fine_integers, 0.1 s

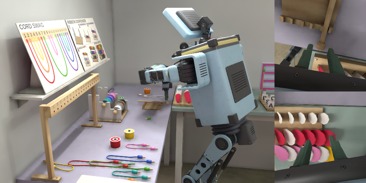R 471 -403 200, -2 0 -100, 70 -71 -1, 42. L 428 -106 63, -5 -2 -100, 50 -87 0, 35. Base. Camera -675 1456 685, 64 -71 -29, -75 -66 -2
47091,-40293,20022,-29012,-11948,237,4164,42763,-10631,6318,30223,8116,-784,3488,0,0,0

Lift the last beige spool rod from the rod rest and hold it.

47089,-40290,20019,-29010,-11951,237,4164,42712,-10734,5969,30206,8179,-784,4488,-1,20,2
